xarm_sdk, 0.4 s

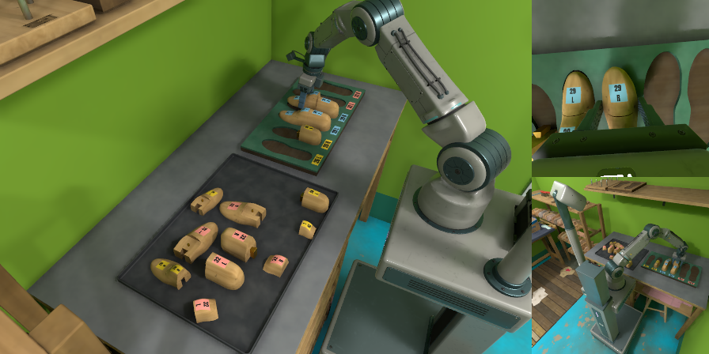R 582 -364 54, 12 0 -99, 0 -100 0, 62. Base. Camera 202 727 802, 31 -63 -71, -90 -44 0
arm.set_servo_cartesian([582.2, -364.2, 54.1, -179.9, -7.1, -0.3])
arm.set_gripper_position(482)
base.move(0.0, 0.0, 0.0)

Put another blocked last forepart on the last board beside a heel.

arm.set_servo_cartesian([581.9, -364.6, 44.2, -180.0, -7.1, -0.3])
arm.set_gripper_position(453)
base.move(0.2, 0.0, 0.0)
